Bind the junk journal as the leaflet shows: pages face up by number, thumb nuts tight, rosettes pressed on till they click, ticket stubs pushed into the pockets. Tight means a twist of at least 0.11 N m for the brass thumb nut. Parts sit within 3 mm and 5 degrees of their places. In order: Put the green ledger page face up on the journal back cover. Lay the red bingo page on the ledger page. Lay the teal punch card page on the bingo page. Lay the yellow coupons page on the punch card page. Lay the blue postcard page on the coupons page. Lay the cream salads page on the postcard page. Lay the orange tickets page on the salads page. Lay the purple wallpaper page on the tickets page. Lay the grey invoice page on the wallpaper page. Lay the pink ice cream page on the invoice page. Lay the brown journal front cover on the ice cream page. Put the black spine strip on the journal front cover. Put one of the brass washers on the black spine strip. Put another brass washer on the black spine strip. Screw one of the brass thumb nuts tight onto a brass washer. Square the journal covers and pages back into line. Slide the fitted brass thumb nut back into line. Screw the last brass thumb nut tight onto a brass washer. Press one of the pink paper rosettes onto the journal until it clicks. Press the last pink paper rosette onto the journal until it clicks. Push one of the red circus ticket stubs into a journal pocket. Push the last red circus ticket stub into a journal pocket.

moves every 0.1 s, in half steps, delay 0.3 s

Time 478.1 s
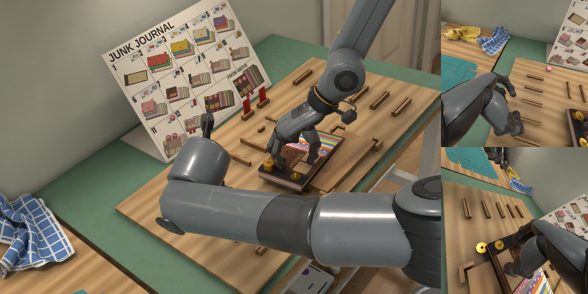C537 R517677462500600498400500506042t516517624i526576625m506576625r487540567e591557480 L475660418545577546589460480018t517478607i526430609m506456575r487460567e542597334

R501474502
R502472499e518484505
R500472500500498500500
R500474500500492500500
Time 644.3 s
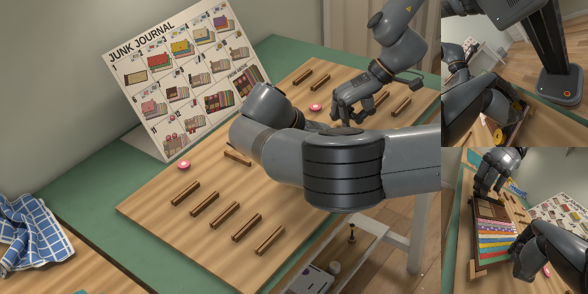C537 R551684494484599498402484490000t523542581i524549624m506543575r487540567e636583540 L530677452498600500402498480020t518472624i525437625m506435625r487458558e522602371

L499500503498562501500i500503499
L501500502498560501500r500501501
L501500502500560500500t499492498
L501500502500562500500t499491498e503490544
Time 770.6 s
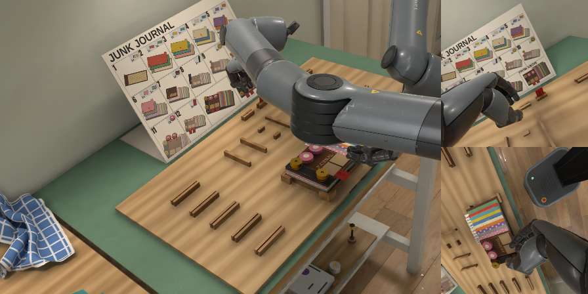C537 R545667461411538523537592492021t517528624i525565625m506565625r487540567e602596528 L499666523514598511572497430020t516471624i525435625m506434624r487460567e526612414

R488486547493496493500 L512514543
R491490533497498495500 L510514539
R494494519 L508514533
R497496507 L505516525
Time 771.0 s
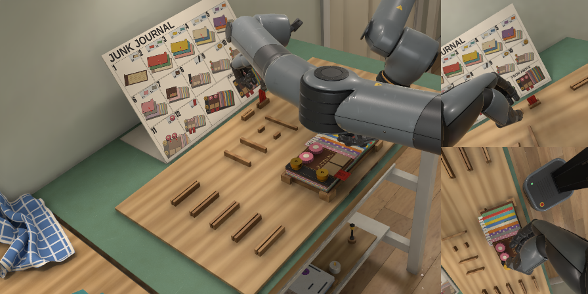C537 R542665472412545517544589488021t517528624i525565625m506565625r487540567e613596536 L502669532514598511572497430020t516471624i525435625m506434624r487460567e531614424

R500498500500500500500 L505518521t500499500
R500500500 L503518515t501500500i500501500m500501500
L500518510t500499500i500502500m500502500
L499518506t500496499r500500499
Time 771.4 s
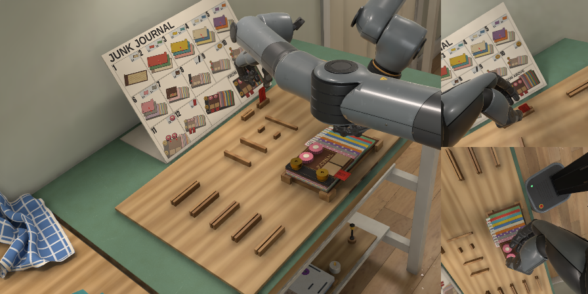C537 R541663475413547516545588488021t517528624i525565625m506565625r487540567e616596538 L503672539514598511572497430020t516471624i525435625m506434624r487460567e536617431

L499518503t500498500i500502500m500502500r500499500
L498514501t500498500
L500512500t501496499i500502499m500502499r500500498
L502510499t500499500i500501500m500501500r500501500
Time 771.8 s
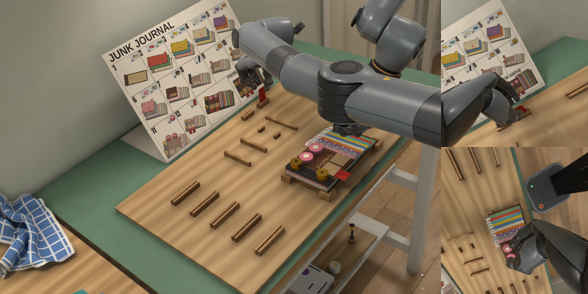C537 R541663476413547516545588487021t517528624i525565625m506565625r487540567e616596538 L503676541514598511572498430017t517469623i525436625m506436624r487460566e538620433

Lt500501500
L500502500r500500501
L500500500
hold
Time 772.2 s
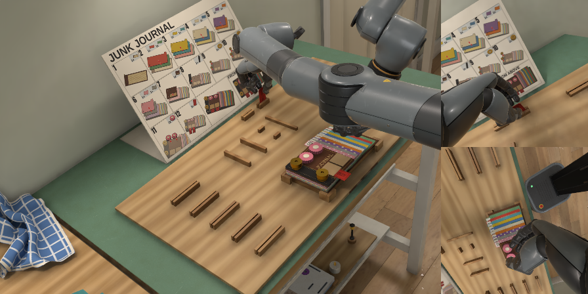C537 R541663476413547516545588487021t517528624i525565625m506565625r487540567e616596538 L503679541514598511572498430012t517467623i525438624m506438624r487460566e538621433

hold
Lt500498500i500502500m500503500
Lt500496500i500505500m500505500
Lm500505500
Lt500497500i500505500m500505500
Lt500497500i500505500m500505500
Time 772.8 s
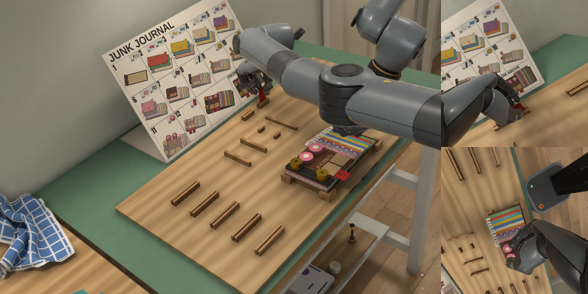C537 R541663475413547516545588488021t517528624i525565625m506565625r487540567e616596538 L503679541514598511572498430012t517468623i525439625m506439625r487460567e538621433

Lt500497500i500505500m500505500
Lt500497501i500505500m500504500
Lt500497501
Lt500498499i500501499m500501499
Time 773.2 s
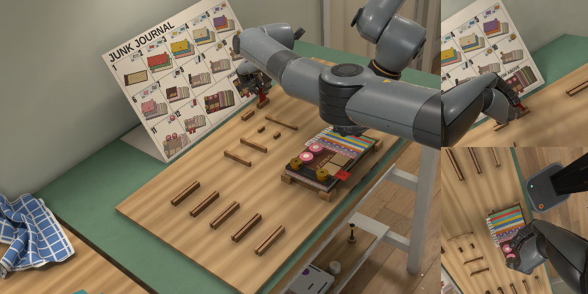C537 R541663475413547516545588488021t517528624i525565625m506565625r487540567e616596538 L503679541514598511572498430002t517464623i524445625m506446625r487460567e538621433

Lt501494497i500503498m500503498r500500498
Lt501490496i500504498m500505497r500500497
hold
Li500505499r500500497
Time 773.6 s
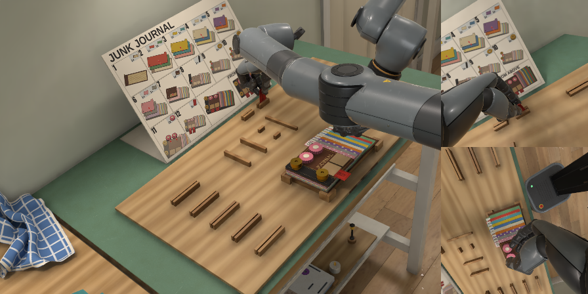C537 R541663475413547516545588488021t517528624i525565625m506565625r487540567e616596538 L503679541514598511572498430000t517463624i524448624m506448624r487460566e538621433

Lr500500497
hold
Lr500500497
hold
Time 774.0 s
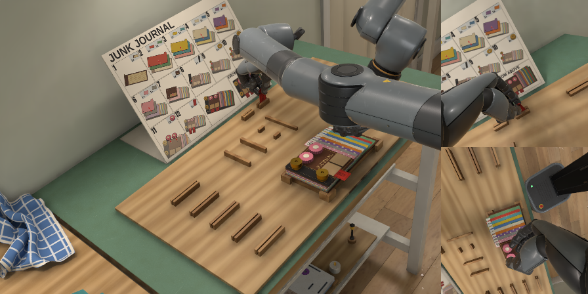C537 R541663476413547516545588487021t517528624i525565625m506565625r487540567e616596538 L503679541514598511572498430000t517462623i524448625m506448624r487460563e538621433

hold
L500498500r500499498
L500494500
L500490500
L502486499r500499499
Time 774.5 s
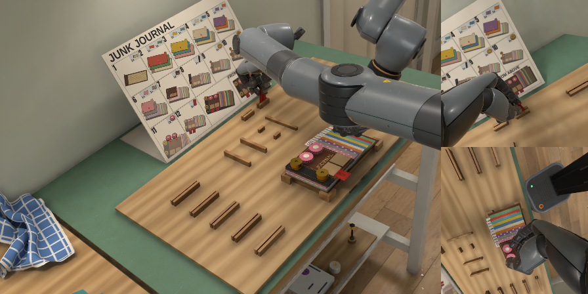C537 R541663476413547516545588487021t517528624i525565625m506565625r487540567e616596538 L503679541514598511572498430000t517462623i524448625m506448624r487460559e538621433

L502484499
L500484500
L500484500
L500484500
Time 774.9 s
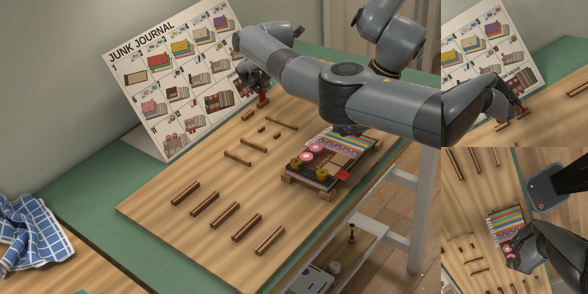C537 R541663476413547516545588487021t517528624i525565625m506565625r487540567e616596538 L503677541514598511572498430000t517462623i524448625m506448624r487458557e538619433

L500488500
L500494500
hold
hold
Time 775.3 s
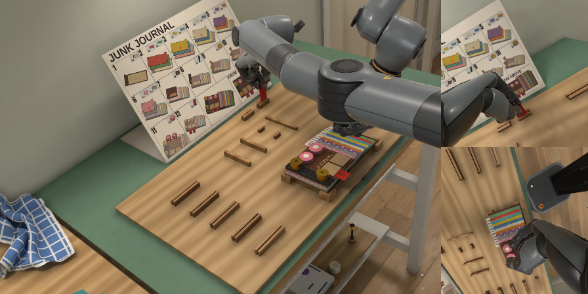C537 R541663475413547516545588488021t517528624i525565625m506565625r487540567e616596538 L504674541514598511572498430000t517462623i524448625m506448624r487458557e538618433

R501500502 L499498498
R502498503500498500500 L499494496t501492497m500503499r500499499
R502498506499496498500 L500490493i500504498
R501498512499496498500 L502488492m500502499
R501496516499496498500 L502484489501498497500
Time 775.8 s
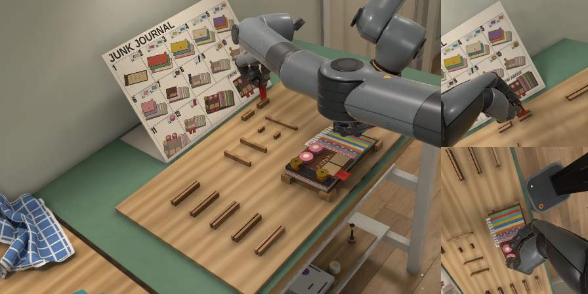C537 R542663476413547515545588488021t517528624i525565625m506565625r487540567e616596538 L503673541514598511572498430000t517462623i524448625m506448624r487458557e537617432

R502496521499494498500 L500482483500496493500t501493498
R503496522499492498500 L501482480498494487500
R503494525499490498500 L501484477498492482500
R502494528499490498500 L503488476499490477500
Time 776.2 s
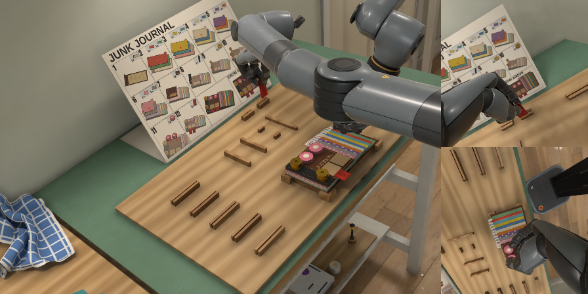C537 R542663478413548512547588488021t517528624i525565625m506565625r487540567e620597540 L504670538515598512573497431000t517462623i524448624m506448624r486457556e535615429

R502494528499492498500 L501490473498486472500
R501494526501492497500e527494508 L500494471498484470500
R503494525501492497500 L500494471497484468500
R504494527499492498500 L502496472497484468500
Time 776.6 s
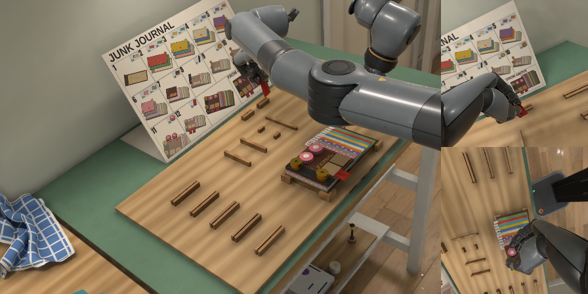C537 R542662484413549506549587491021t517528624i525565625m506565625r487540567e627598543 L504667533528595512576485436000t517462623i524448624m506448624r486457556e532615425

R504496527499490498500 L502496472497482468500
R502496528499490498500 L502496472497482468500
R502496528499490498500 L504496471497484468500
R501494526499490498500 L503498469497484468500
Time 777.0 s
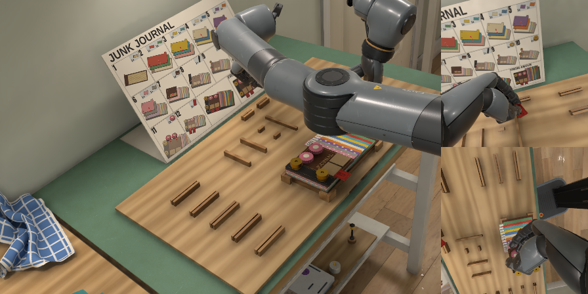C537 R543661489414551500551586494021t517528624i525565625m506565625r487540567e634597545 L505666527548586516578466447000t517462623i524448624m506448624r486457556e530617422

R497494524498488501500 L502498472499484467500
R494494523498484501500 L502498472497484468500
R493496522497482502500 L502498472497484468500
R490496521496480505500 L502498472497484468500
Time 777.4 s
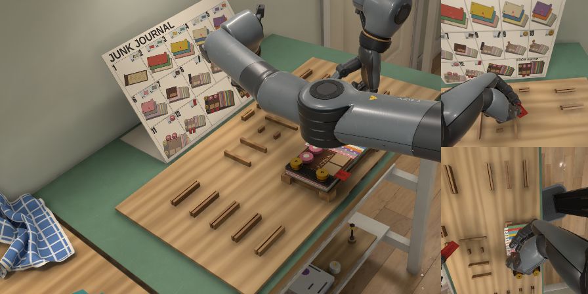C537 R543659495415552493552585497021t517528624i525565625m506565625r487540567e640598546 L507665521565573522573447457000t517462623i524448624m506448624r486457556e527620417

R488496521496476508500 L503496469497484468500
R486494519496474508500 L504496471497484468500
R486496519496474508500 L504498471499482467500
R484496519496474508500 L504498471499484467500
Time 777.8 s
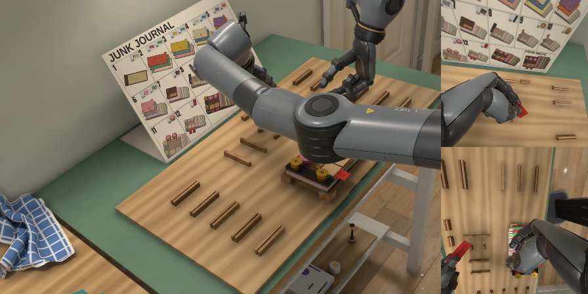C537 R541658500416548477549587503021t517528624i525565625m506565625r487540567e644601547 L508664514579553531561428468000t517462623i524448624m506448624r486457556e525624412

R484496519494474509500 L504498471497484468500
R484496519494472509500 L506498469497484468500
R484496519496472508500 L507500468497484468500
R482496517496474508500 L506498469499484467500
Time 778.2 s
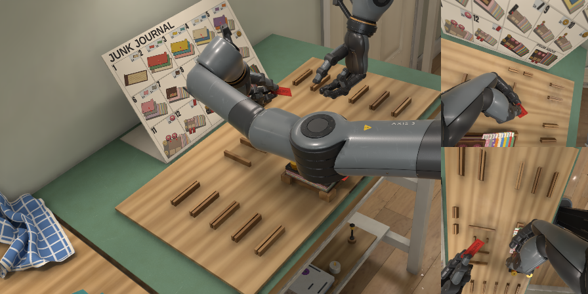C537 R538657503419544461544589509021t517528624i525565625m506565625r487540567e647605548 L510663509584536540548416475000t517462623i524448624m506448624r486457556e523628405

R482496517494474509500 L506498469498484465500
R482496517494474509500 L506498469497484468500
R482496517496474508500 L507498471497484468500
R484498511495476506500 L507498471499484467500
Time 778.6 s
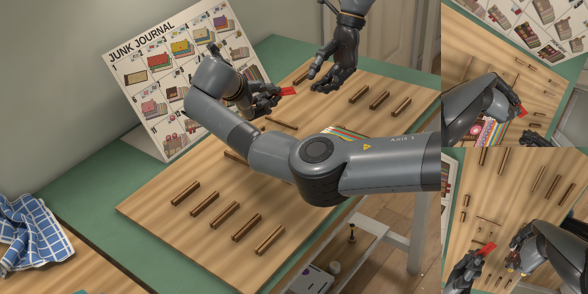C537 R535656506426537443536592513021t517528624i525565625m506565625r487540567e645609549 L511661503585516550528406482000t517462623i524448624m506448624r486457556e522634397

R483496507495480506500e480510499 L507500471497484468500
R484498501496482505500 L505498472498484470500
R486500497499484506500 L506498474499486474500
R487500495498488504500 L505500479500490478500
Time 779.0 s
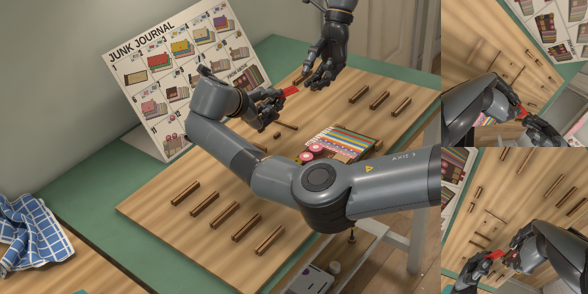C537 R531655509437531429529595515021t517528624i525565625m506565625r487540567e641613549 L513660497579497561507401486000t517462623i524448624m506448624r486457556e523639388

R488498493498492504500 L504498485500492483500
R491500494499494503500 L503500491499494488500
R494500492498494501500 L503500493500498493500
R497500495
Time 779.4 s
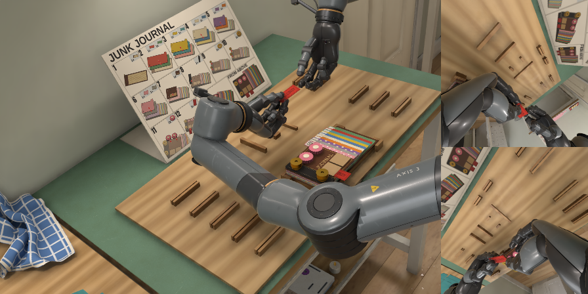C537 R528655508444527422524596516021t517528624i525565625m506565625r487540567e637615548 L514659492571483569490401487000t517462623i524448624m506448624r486457556e524643381

R498500497
R499500498
hold
hold
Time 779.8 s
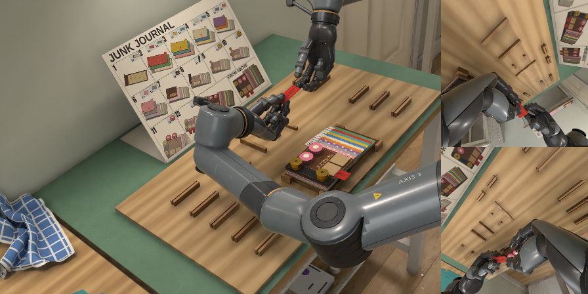C537 R527655507446526420523596516021t517528624i525565625m506565625r487540567e636615548 L514659491569480570485402487000t517462623i524448624m506448624r486457556e525644380

R501498497503502501500
R498498494504504502500t500501500i500499500m500499500
R498496489507510503500
R498496487511514502500t500502500i500498500
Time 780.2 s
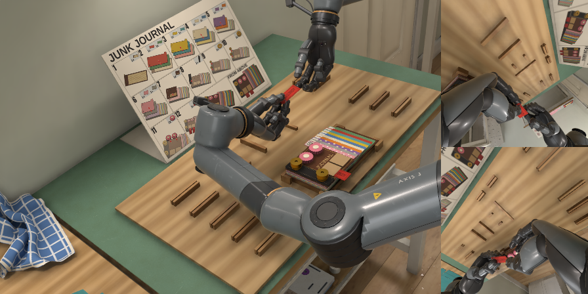C537 R527655506446527420522596517021t517528624i525565625m506565625r487540567e636615548 L514659491569480570485402487000t517462623i524448624m506448624r486457556e525644380

R496496483511514502500m500499500
R493498483507512503500t500502500i500498500m500498500
R493502486504508502500t500504499i500497499m500497499
R493504490t500502500m500497500
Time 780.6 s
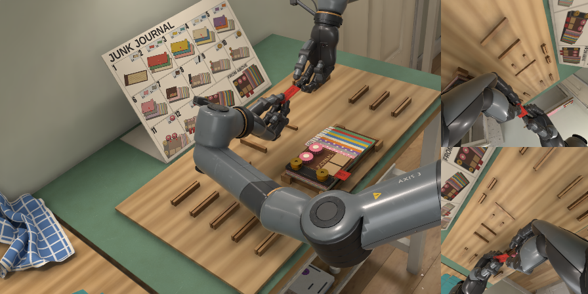C537 R526654504439531427522595521018t517530624i525564625m506564625r487540567e637612548 L514659491569480570485402487000t517462623i524448624m506448624r486457556e525644380

R492504491502500499500t500504499i500497499m500498499
R492502491t500501500i500499500m500499500
R495502493t500502499i500499500m500499499
R498502497t500499500i500501500m500500501
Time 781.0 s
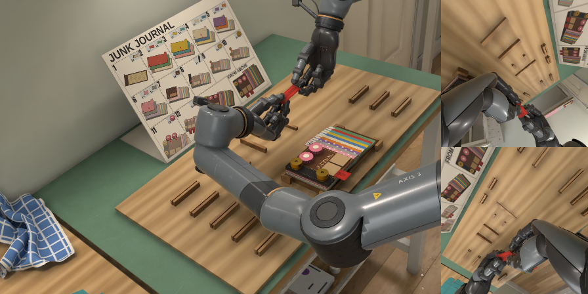C537 R524655502436532430522595522012t517533623i525561624m506561624r487540567e635612548 L514659491569480570485402487000t517462623i524448624m506448624r486457556e525644380

hold
hold
R499500498t500501501i500499501m500498500
Rt500501500i500499500m500498499
Rt500506498i500497499m500496498r500500498
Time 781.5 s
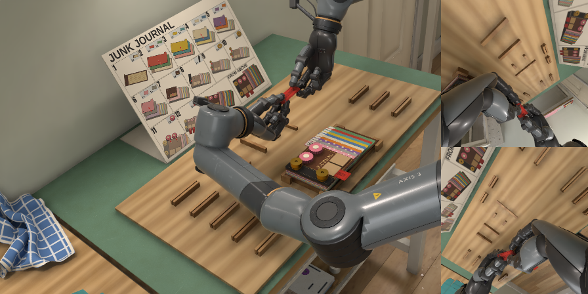C537 R523656501436532430523595523011t517533623i525561624m506561625r487540567e634612548 L514659491569480570485402487000t517462623i524448624m506448624r486457556e525644380

R500500500t500501500i500499500m500499500r500500501
Rr500500501
Rm500501501r500500501
Rt500501500i500498500m500498500
Rt500504500i499494500m500495500
Rt500505500m500495500
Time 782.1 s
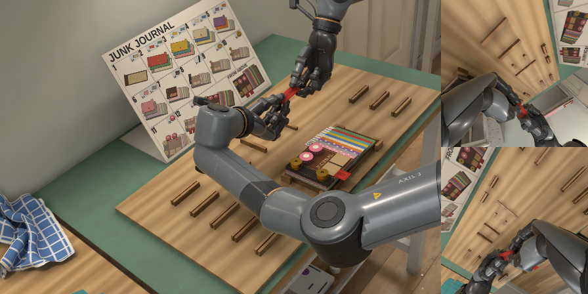C537 R523656500436532430523595523008t517535623i525559625m506559625r487540567e634612547 L514659491569480570485402487000t517462623i524448624m506448624r486457556e525644380

Ri499494500m500495500
Rt500504500
Rt500502499i500497499m500499499
Rt501507497i500496498m500498498r500500498
Rt501508497m500497498r500500497
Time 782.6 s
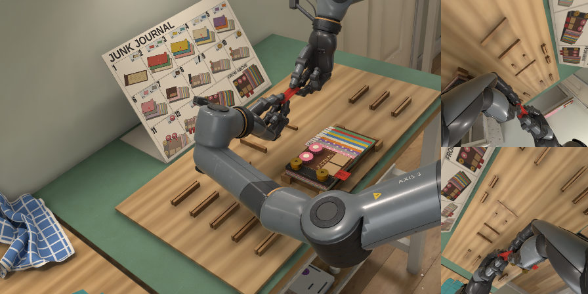C537 R523656500436532430523595523000t517538624i524554625m506553625r487540567e634612547 L514659491569480570485402487000t517462623i524448624m506448624r486457556e525644380

Ri500495498m500496498r500500497 Li500503499
Rr500500497
Rr500500497
Rm500497499r500500497 Lt501495498i500503499m500502499
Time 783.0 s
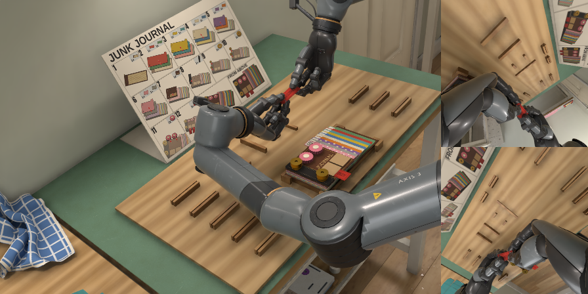C537 R523656500436532430523595523000t517539623i524553625m506553624r487540564e634612547 L514659491569480570485402487000t517462623i524448624m506448624r486457556e525644380

Lt500498500i500501500m500501500
Rr500500497 Lt500501500i500499500m500499500
Lt500501500i500499500
Lt500502500i500498500m500498500
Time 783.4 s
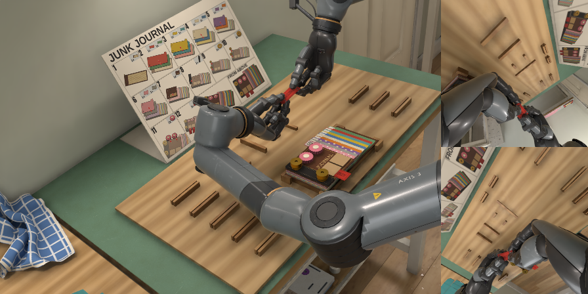C537 R523656500436532430523595523000t517539623i524553625m506553624r487540561e634612547 L514659491569480570485402487000t517462623i524448625m506448624r486457556e525644380

Rr500501498 Lt500502500i500497500m500497500
Lt500504500i500496500m500495500
hold
Rr500502499 Lt500502500i500495500m500496500r500501503
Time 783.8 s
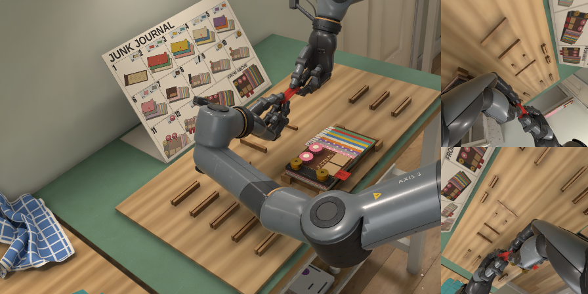C537 R523656500436532430523595523000t517539623i524553625m506553624r487540558e634612547 L514659491569480570485402487002t517464623i524446625m506446625r486457556e525644380

Lt500499500m500497500r500501505
Lt500501500i500496500m500497500r500501505
L499498498t500503500i500496500m500496500r500501505
L497500495t500503500r500501505
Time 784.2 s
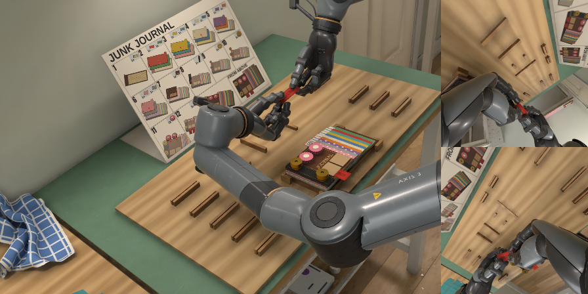C537 R523656500436532430523595523000t517539623i524553625m506553624r486543556e634612547 L514659491569480570485402487010t517467623i525440625m506440624r487458560e525644380

L490502490t500503500i500497500m500497500r500501504
L484504484r500501503
L482504481
L484504480
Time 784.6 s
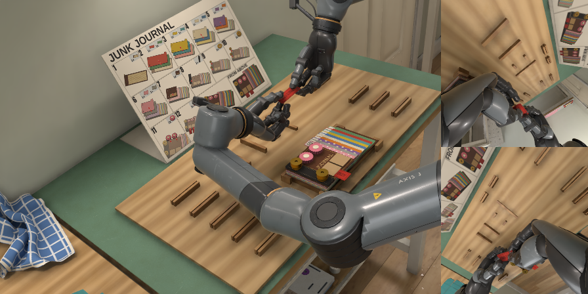C537 R523656500436532430523595523000t517539623i524553625m506553624r486543556e634612547 L513659490569480570485402487017t517470623i525437625m506437624r487459565e525644380

L488504486
L492502491
hold
hold
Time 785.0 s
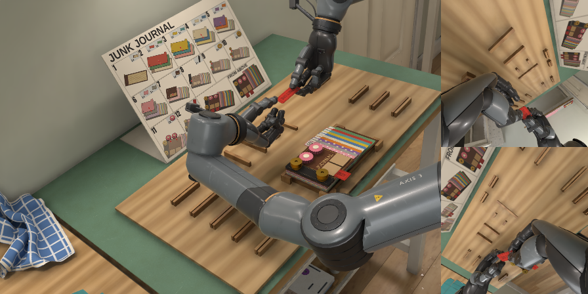C537 R523656500436532430523595523000t517539623i524553625m506553624r486543556e634612547 L510660486569480570485402487018t516470623i525436625m506436624r487460567e525643378

hold
R502500499500502500500 L499500498499500503500t500501500m500499500
R503500498500504500500 L497498495t500503500i500498500m500498500
R505502497499508498500 L492496491501504504500
R507502493501512497500 L488494486501506509500t500503500i500497500m500497500
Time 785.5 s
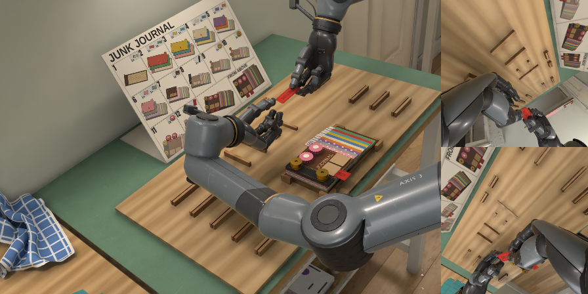C537 R523656500436532430523595523000t517539623i524553625m506553624r486543556e634612548 L509660486569480570485402487018t516470623i525436625m506436624r487460567e525643378

R509502492501518497500 L484492480502508513500t500503500i500496500m500496500
R510502490499522496500 L478490471503510515500m500497500
R514504488500528493500 L473488468502512518500t500505500i501495500m500495500
R514504488502532492500 L472486466504514519500t500503500i500498500m500498500
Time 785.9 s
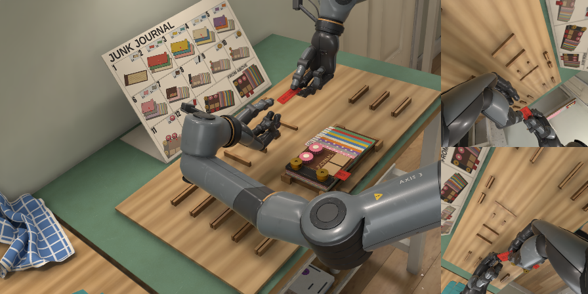C537 R524656499430533437526594520000t517539623i524553625m506553624r486543556e635610548 L506659483573485567492401487025t516474623i525432625m506432624r487460567e524641378

R515504487500532493500 L471484464504516519500t500507500i501493500m500493500
R516504484500534493500 L471486464502514521500t500503500i500498500m500498500
R515504483502534492500 L470484467503514522500t500507500i501493500m500493500
R513504484502534492500 L471486464505514521500t500502500i500498500m500498500
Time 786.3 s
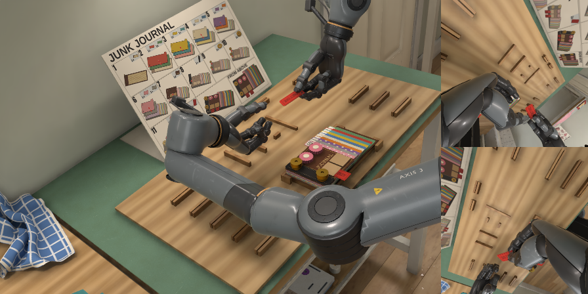C537 R527657497419537454535593513000t517539623i524553625m506553624r486543556e637606548 L500657475581494559504401484034t516478623i526428625m506428625r487460567e522637378

R513504484500534493500e484472491 L470486463504514519500t501507500i501493500m500493500
R516506484499536491500 L471486464502514521500t501502500i500499500m500499500
R515506483499536491500 L472484466503516522500t500507500i501494500m500494500
R513506484502534492500 L471486464502516521500t500502500i500499500m500499500
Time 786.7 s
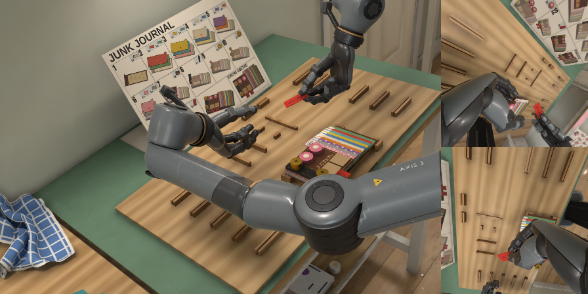C537 R530658495412541476542591504000t517539623i524553625m506553624r486543556e634601546 L494655467586505550517403481045t516484623i526422625m506422625r487460567e521632378

R513506484502534492500 L470484463504514519500t500507500i501493500m500493500
R514506481500534493500 L471486464504514519500t500502500i500498500m500498500
R516506477499530496500 L473486468504512519500t500507500i501494500m500493500
R518508473501528497500 L477488474502510518500t500502500i500499500m500498500
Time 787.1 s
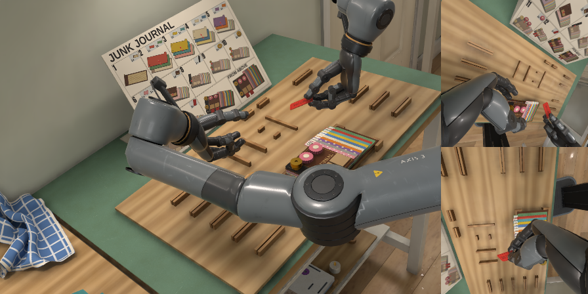C537 R532660492411546496546589494000t517539623i524553625m506553624r486543556e629597544 L488652460590517541528407477054t517488623i527418625m506418625r487460567e520627378

R518510470502524499500 L483490478502510513500t500507500i501493500m500493500
R521512466503520501500 L488494482501508509500t500502500i500498500m500498500
R522516461505518504500e463486477 L492496488502504506500t500507500i501493500m500494500
R525518456505514507500 L495498493501502504500t500507500i501494500m500494500
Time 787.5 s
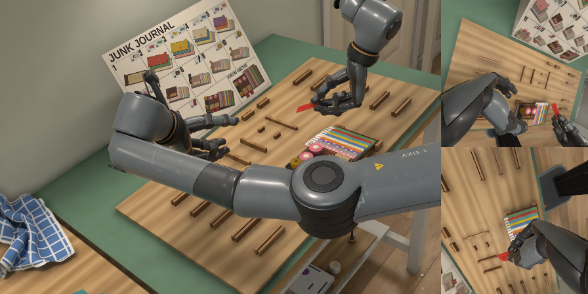C537 R536662488414548516546587484000t517539623i524553625m506553624r486543556e622594540 L482650453590528534538412471064t517494623i527413625m506412625r487460567e520623378

R528516452506512508500 L498498497m500494500
R529518451506510508500 L500498500
R529518451506510508500
R528518452506510508500
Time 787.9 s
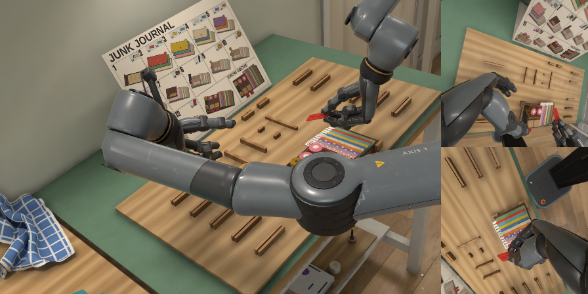C537 R541665479415544528540590481000t517539623i524553625m506553624r486543556e613592535 L480649450590532531541414469080t517502623i528405625m506405625r487460567e520622377

R528518452507510510500
R529520451507510510500
R528520452506510508500e443506442
R526520453506508508500
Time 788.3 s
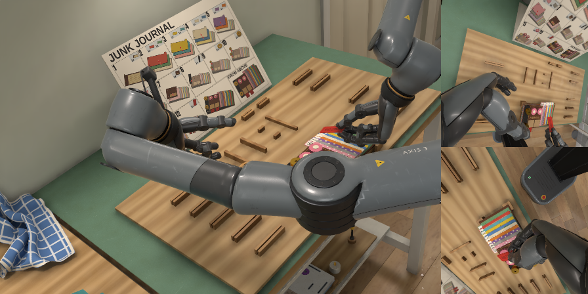C537 R547669469414537536533593483000t517539623i524553625m506553624r486543556e602593527 L480649450590532531541414469083t517503623i528404625m506403625r487460567e520622377

R523520460507508507500
R520520465507508507500
R515520473505506507500
R512520479505504507500
